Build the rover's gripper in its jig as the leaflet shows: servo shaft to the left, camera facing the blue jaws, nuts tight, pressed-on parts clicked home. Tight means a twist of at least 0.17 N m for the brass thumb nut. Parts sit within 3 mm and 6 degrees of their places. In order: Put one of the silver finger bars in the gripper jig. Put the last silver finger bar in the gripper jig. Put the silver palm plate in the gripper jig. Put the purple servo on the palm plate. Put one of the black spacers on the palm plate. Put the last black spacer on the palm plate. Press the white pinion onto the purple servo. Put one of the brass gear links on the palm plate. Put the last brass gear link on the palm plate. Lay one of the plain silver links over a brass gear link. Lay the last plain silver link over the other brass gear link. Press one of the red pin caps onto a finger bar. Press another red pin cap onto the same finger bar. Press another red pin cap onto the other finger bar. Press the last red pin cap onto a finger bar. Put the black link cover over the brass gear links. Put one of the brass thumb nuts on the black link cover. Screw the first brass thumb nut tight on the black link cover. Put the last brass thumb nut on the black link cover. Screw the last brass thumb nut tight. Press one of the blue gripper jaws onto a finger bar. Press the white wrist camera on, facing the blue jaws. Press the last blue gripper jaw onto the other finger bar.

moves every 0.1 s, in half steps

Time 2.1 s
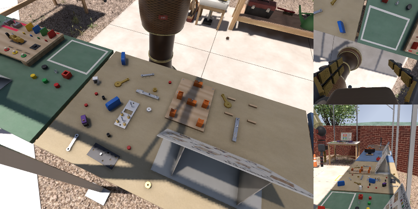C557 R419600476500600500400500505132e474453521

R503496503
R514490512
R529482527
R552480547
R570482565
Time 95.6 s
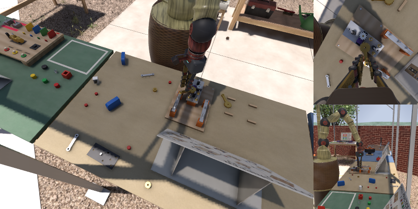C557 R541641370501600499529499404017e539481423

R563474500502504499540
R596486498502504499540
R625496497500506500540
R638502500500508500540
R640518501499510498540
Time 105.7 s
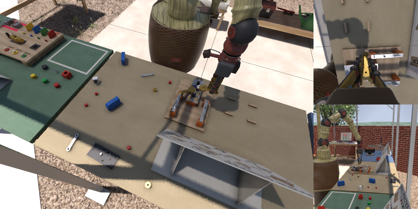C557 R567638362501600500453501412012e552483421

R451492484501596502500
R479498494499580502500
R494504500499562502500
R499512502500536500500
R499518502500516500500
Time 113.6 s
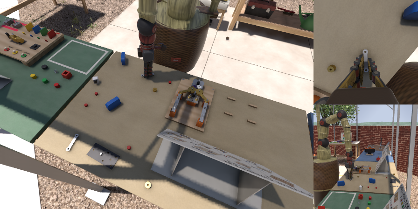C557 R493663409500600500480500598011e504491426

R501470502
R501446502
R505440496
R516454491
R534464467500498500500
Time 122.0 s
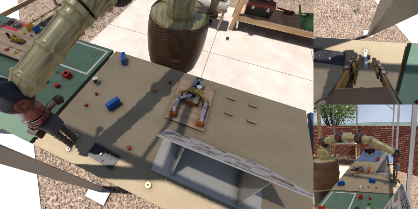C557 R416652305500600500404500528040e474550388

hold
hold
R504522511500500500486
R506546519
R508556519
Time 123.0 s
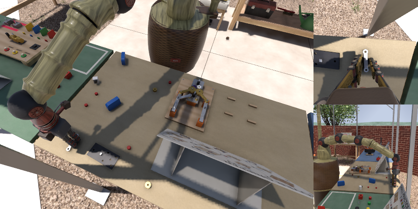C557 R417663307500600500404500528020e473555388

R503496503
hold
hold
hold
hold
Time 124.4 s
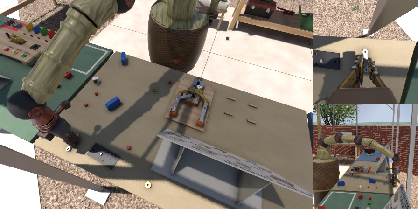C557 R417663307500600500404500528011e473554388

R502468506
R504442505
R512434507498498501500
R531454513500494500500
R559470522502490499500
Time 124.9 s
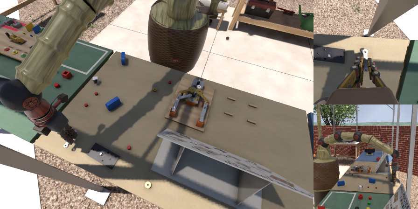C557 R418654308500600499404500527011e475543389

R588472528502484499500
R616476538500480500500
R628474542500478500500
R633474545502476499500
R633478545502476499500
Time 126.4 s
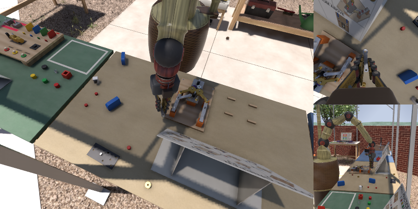C557 R514641339499600500404499473011e525491407

R632488543501482498500
R632488543501482498500
R630490544499482498500
R625492541501482498500
R605496535501486498500
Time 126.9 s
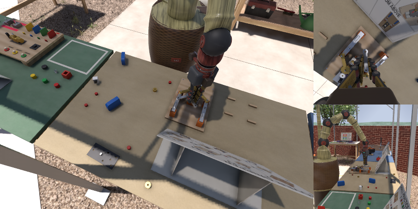C557 R547639350499600500409499458011e542486414

R579500526501490498500
R545508516501494498500
R519514507
R502514501499498498500
R498508501
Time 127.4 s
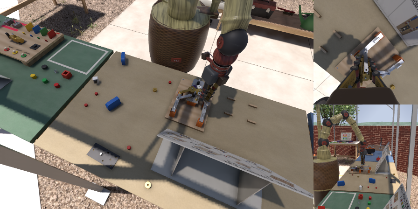C557 R559642354499600501412500453011e548487414

R498502501
R499502502
hold
hold
hold
hold
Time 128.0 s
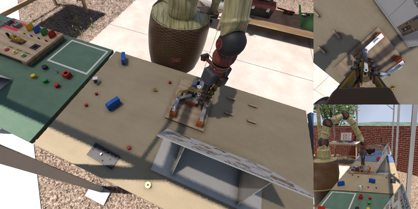C557 R559643354499600500412500453011e548487414

hold
R496496501
R494498502
R494498502
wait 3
R498500501
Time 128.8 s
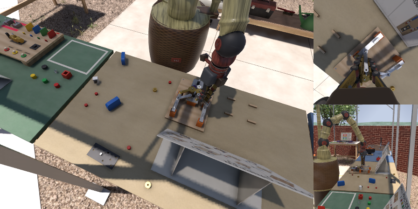C557 R558643354499600500412500453011e548487413

R496504501
R497506503500502500500
R499506502
R499508502
R499510502
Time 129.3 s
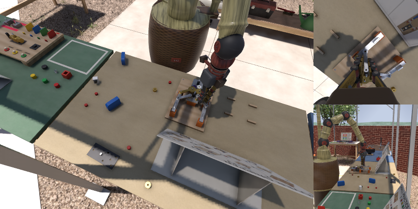C557 R558645354499600500412500453011e548489412

R499506502
R498500501
hold
hold
R499506502
R499514502499500498510
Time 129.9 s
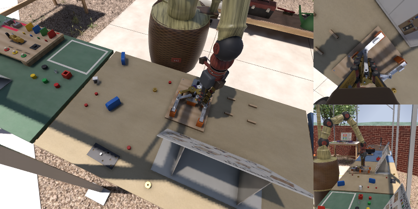C557 R558647354499600500412500453011e548490411

R499514502499500498505
hold
R499496502500500500500
hold
hold
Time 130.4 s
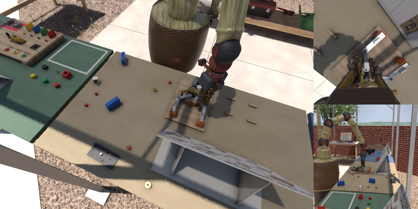C557 R558649354500600500412500453016e548491410

hold
hold
hold
R497470503
R495446504
R487442512
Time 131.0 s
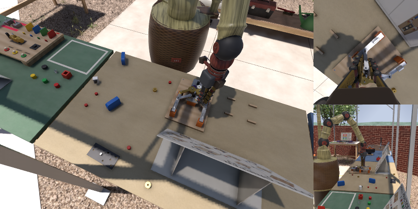C557 R558644354500600500412500453016e548488413

R474460533500500500528
R451474559500502500500
R429482582500504500500
R414492602502508499500
R410504609500508500500
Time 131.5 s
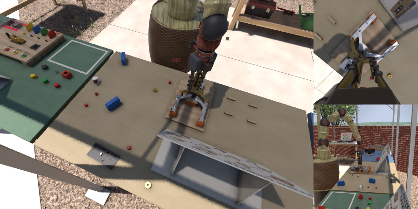C557 R544638369501600500410500456025e540479425

R414524608501508502500
R422540599501506502500
R439546579502504501500
R458542555502504501500
R477524528
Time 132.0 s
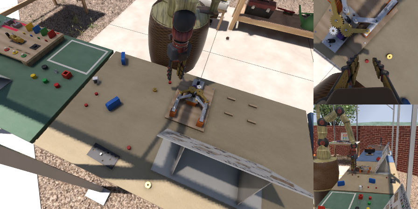C557 R527647391501600500408501461044e531480429

R491508511
hold
R501498504
hold
hold
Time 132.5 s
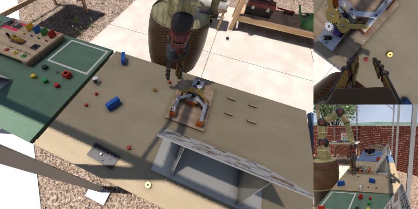C557 R526648392500600500408500461044e531481429

hold
hold
hold
R495518510500500500486
R491540519
R489556524
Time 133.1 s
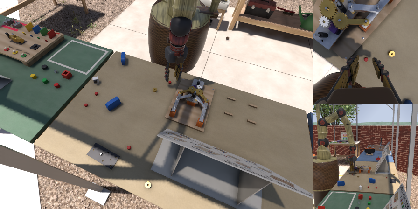C557 R525654395500600501408501461044e530484426

R489556518
R491546513498500501500
R496530507
R499512502
R501502502
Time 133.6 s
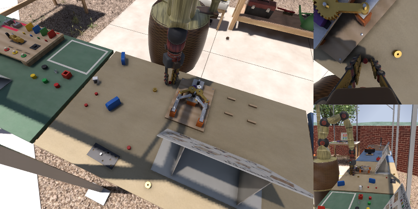C557 R524663396500600500408500461030e527491418

hold
R499498502500500500470
hold
hold
hold
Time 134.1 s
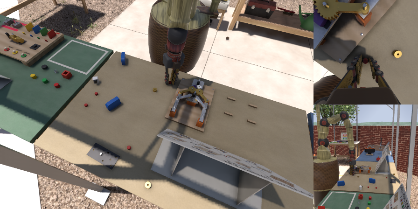C557 R524663396500600500408500461024e527492418

hold
R501496502
hold
hold
hold
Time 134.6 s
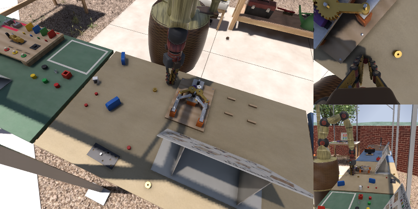C557 R524663396500600500408500461013e528491418

hold
R498470501
R498442501
R501432496
R505444488500504500500
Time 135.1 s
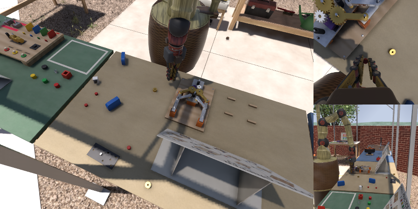C557 R525653396500600499408500461013e529485425

R516450455500512500500
R526450427502520499500
R535446403502528499500
R537448397499530498500
R532458413499524498500
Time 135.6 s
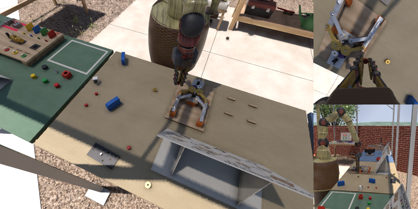C557 R531642377499600500402499479013e534480426

R523474439499516498500
R512496469
R503512489
R498516501498500499500
R498510501
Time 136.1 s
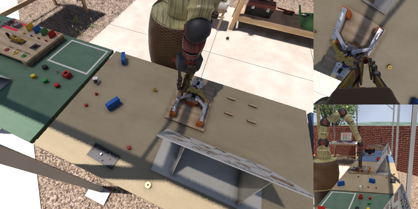C557 R535642368500600500401500486013e536482422

R499504502
R499502502
hold
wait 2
R499500502
R499504502
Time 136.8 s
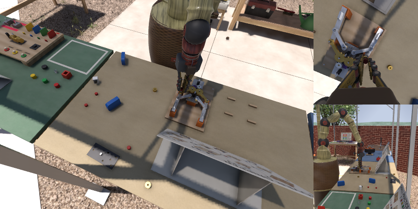C557 R535643368500600500401500486013e536483421

R499508502
R499508502
R499508502
R499508502
hold
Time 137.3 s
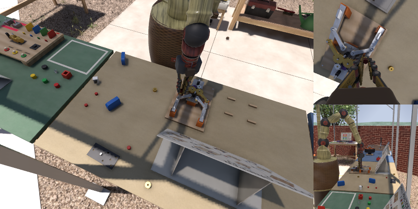C557 R535645368500600500401500486013e536484419

hold
hold
hold
hold
R499502502
R499508502
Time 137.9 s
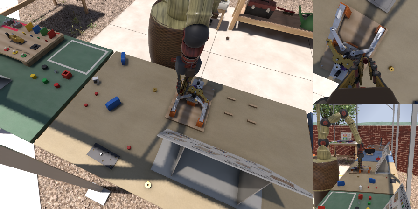C557 R535646368500600500401500486013e536485419

R499510502
R498510501
R499512502
R499514502
hold
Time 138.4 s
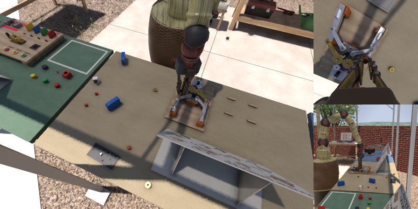C557 R535647368500600500401500486013e536485418

hold
R499508502
R499500502
R499494502
R499490502
hold
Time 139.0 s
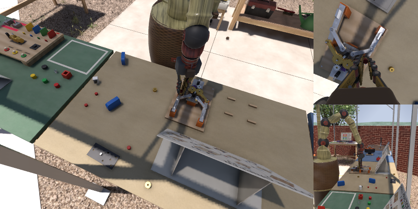C557 R535646368500600500401500486013e536485419

R497490505
hold
hold
hold
R499500502
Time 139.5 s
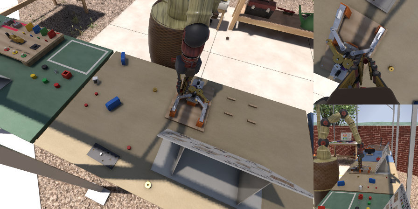C557 R535645368500600500401500486013e536484419

R499504502500500500510
R499504502500500500507
hold
hold
hold
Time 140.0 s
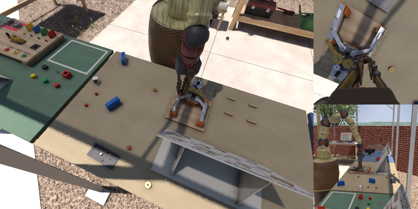C557 R535646368500600500401500486015e536485418

hold
hold
hold
R498472501
R496452499
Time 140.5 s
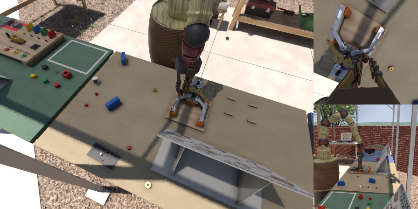C557 R535644368500600500401500486020e536484419

R485452486
R471474473500502500524
R450490440
R430500415
R417506400
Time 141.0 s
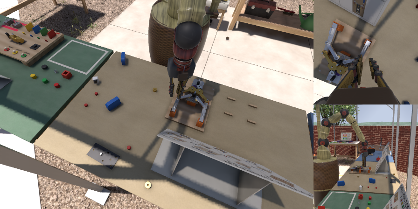C557 R524639354500600500401500487020e531484417

R412508397500500500500
R413508401
R416510404
R419512407
R422516409
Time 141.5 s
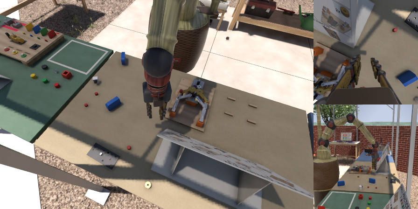C557 R503643329501600501401501487036e520497401

R418518404
R415522399
R415524399
R421524405
R438522427
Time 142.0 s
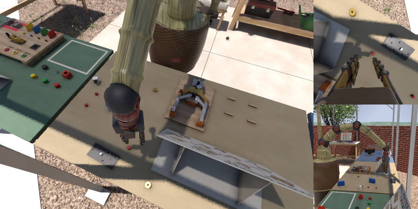C557 R482650303501600501401501486044e508517387

R458520450
R480510477
R496500493
hold
hold
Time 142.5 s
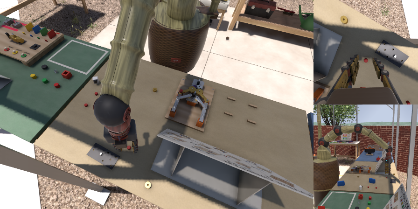C557 R478652298500600500401501486044e505525383

R502498501
hold
R504498501
R504496501
hold
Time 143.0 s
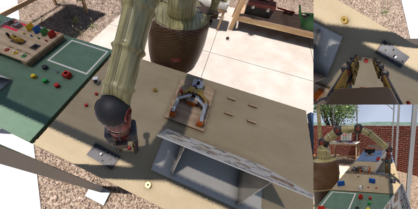C557 R478652298500600500401500486044e505525383

R502496501
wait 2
R497520518500500500486
R494544529
R496554528
R498542513
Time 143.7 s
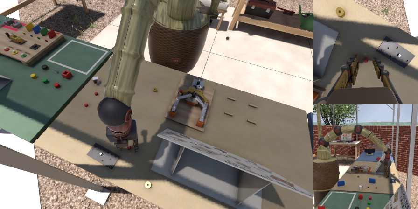C557 R477660302501600500401501486044e504528383

R499522504
hold
hold
R503496503500500500470
hold
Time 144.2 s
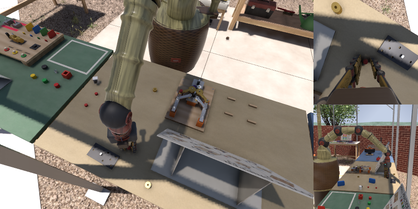C557 R477663302500600500401500486029e504530382

hold
hold
hold
hold
hold
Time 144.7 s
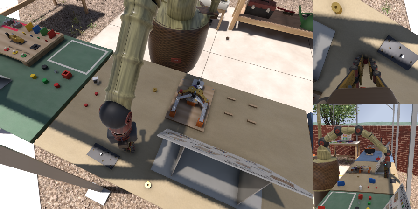C557 R477663302501600500401501487014e504530382

hold
hold
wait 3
R501494504
hold
R501494504
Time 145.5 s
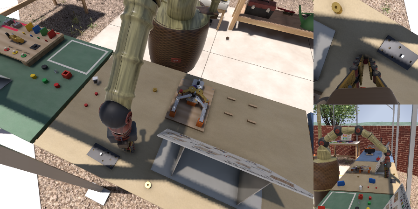C557 R477663302500600500401501487014e504530382

hold
hold
R502468501
R503440503
R507432508
R517450522500504500500
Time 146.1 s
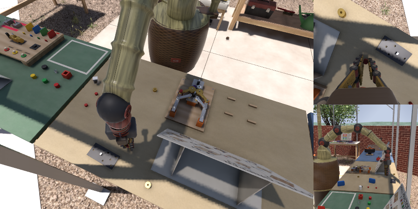C557 R477656302500600500401500487014e505523385

R541464544500510500500
R564466564500514500500
R585468587502518499500
R594470597502522499500
R587474593502524499500
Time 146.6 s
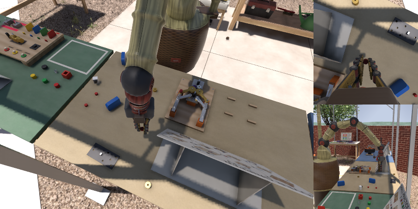C557 R491647317500600499400500498014e514505395

R575478580502524499500
R555484558503524497500
R546488547503524497500
R552484553501522498500
R570480573500522500500
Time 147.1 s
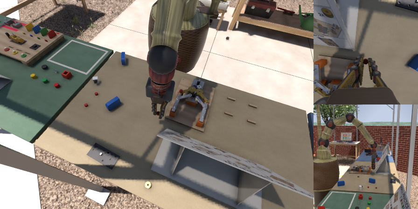C557 R509643335500600500402500521014e522494404

R587474593500522500500
R592474597502520499500
R581482586502516499500
R562492565501512498500
R537504539503508497500
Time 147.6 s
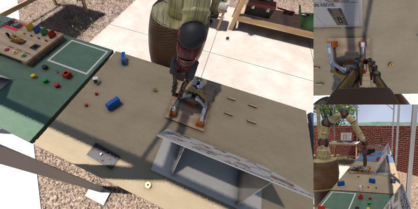C557 R528638356499600499406499535014e533484418

R516512518
R502514506
R499510502
R499504502
R499502504
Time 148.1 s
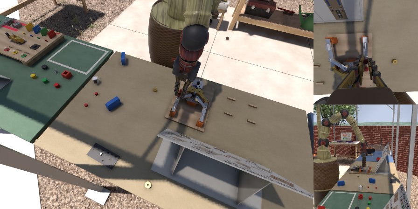C557 R531642359500600501407500537014e534485417

R499500502
hold
hold
Re498496488
hold
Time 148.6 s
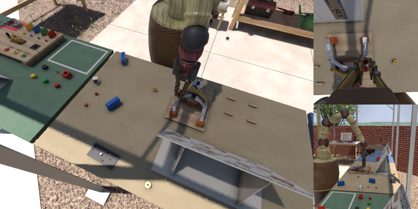C557 R532642359500600500407500537014e534485416

hold
R499500502
R497504503
R497506503
R498506501
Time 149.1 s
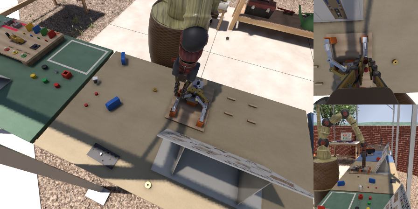C557 R531643359500600500407500537014e534486415

R499508502
R499508502
R499504502
hold
hold
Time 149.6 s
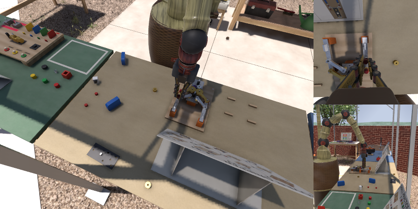C557 R531645359500600500407500537013e534487414

R499492502
R499484502
R499484502
hold
R498498501
